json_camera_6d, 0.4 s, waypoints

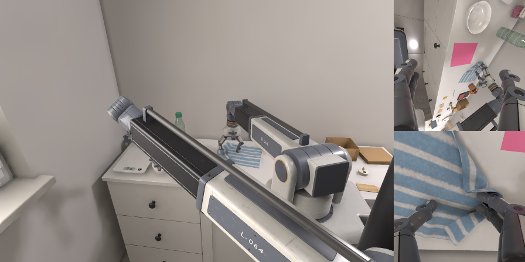R 175 102 1228, -3 89 46, -100 -1 -5, 62, tips 0 -44 145, 12 35 147, -12 35 147. L -132 65 851, 33 51 79, -10 -82 57, 126, tips 0 75 145, 12 -74 147, -12 -74 147. Camera 1478, -5 -89 -46
{"right": {"position": [0.175, 0.102, 1.228], "rotation": [0.036, 0.459, -0.888, -0.999, -0.010, -0.046], "gripper": 0.062, "thumb": [0.000, -0.044, 0.145], "index": [0.012, 0.035, 0.147], "middle": [-0.012, 0.035, 0.147]}, "left": {"position": [-0.132, 0.065, 0.851], "rotation": [-0.938, 0.267, 0.222, -0.098, -0.817, 0.568], "gripper": 0.126, "thumb": [0.000, 0.075, 0.145], "index": [0.012, -0.074, 0.147], "middle": [-0.012, -0.074, 0.147]}}

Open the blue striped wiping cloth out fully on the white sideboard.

{"right": {"position": [0.170, 0.105, 1.229], "rotation": [0.036, 0.458, -0.888, -0.999, -0.012, -0.047], "gripper": 0.073, "thumb": [0.000, -0.048, 0.145], "index": [0.012, 0.041, 0.147], "middle": [-0.012, 0.041, 0.147]}, "left": {"position": [-0.132, 0.065, 0.851], "rotation": [-0.938, 0.267, 0.222, -0.098, -0.817, 0.568], "gripper": 0.126, "thumb": [0.000, 0.075, 0.145], "index": [0.012, -0.074, 0.147], "middle": [-0.012, -0.074, 0.147]}}
